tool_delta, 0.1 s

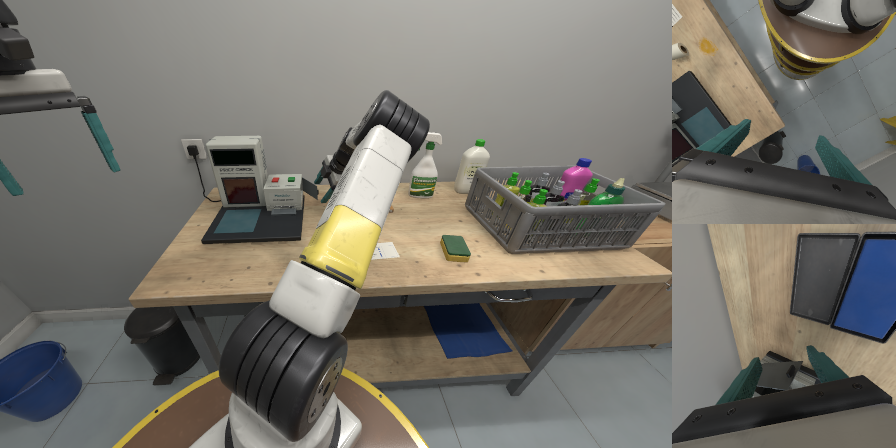R -57 445 895, -44 81 39, 32 54 -78, 76. L -437 164 390, 0 100 0, -66 0 -75, 110. Camera 521, 0 56 83, 100 0 0

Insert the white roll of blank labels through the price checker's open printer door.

R502501496502500540500 L500500500500500500500
